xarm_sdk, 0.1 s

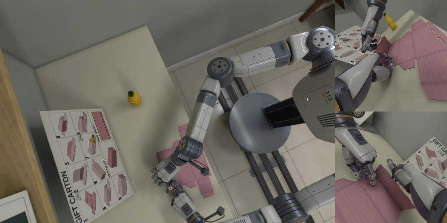R 748 -1 47, 21 9 -97, 90 37 23, 0, tips 64 96 80, 22 73 100, 5 73 106, -13 68 101, -31 60 86. L 723 99 -10, 9 -29 -95, -28 91 -31, 0, tips 32 -78 95, 28 -109 121, 5 -40 64, -10 -37 59, -22 -37 55. Camera 692 -109 989, -6 -15 -99, -92 40 0
right.set_servo_cartesian([747.8, -1.5, 46.8, 166.7, -0.2, 112.3])
right.set_gripper_position(0)
right.move_thumb(64.2, 95.5, 79.7)
right.move_index(22.4, 72.6, 100.4)
right.move_middle(4.6, 73.1, 106.0)
right.move_ring(-13.1, 67.9, 101.0)
right.move_little(-30.9, 60.4, 86.3)
left.set_servo_cartesian([723.3, 99.2, -10.0, -162.2, 0.1, -162.7])
left.set_gripper_position(0)
left.move_thumb(32.4, -77.7, 94.9)
left.move_index(28.1, -109.3, 121.4)
left.move_middle(5.3, -40.4, 63.8)
left.move_ring(-9.6, -37.5, 58.7)
left.move_little(-21.8, -37.4, 54.7)

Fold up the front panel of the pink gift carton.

right.set_servo_cartesian([750.6, 0.3, 33.7, 167.8, 0.2, 111.8])
right.move_thumb(64.1, 96.0, 79.7)
right.move_index(23.4, 86.6, 108.4)
right.move_middle(4.6, 84.1, 111.0)
right.move_ring(-13.1, 77.9, 106.0)
right.move_little(-31.9, 68.4, 90.3)
left.set_servo_cartesian([726.4, 103.4, -22.6, -164.2, -0.2, -162.0])
left.move_thumb(32.9, -78.2, 95.2)
left.move_index(23.3, -94.1, 125.9)
left.move_middle(5.2, -40.4, 63.7)
left.move_ring(-9.5, -37.5, 58.8)
left.move_little(-21.4, -37.3, 55.2)
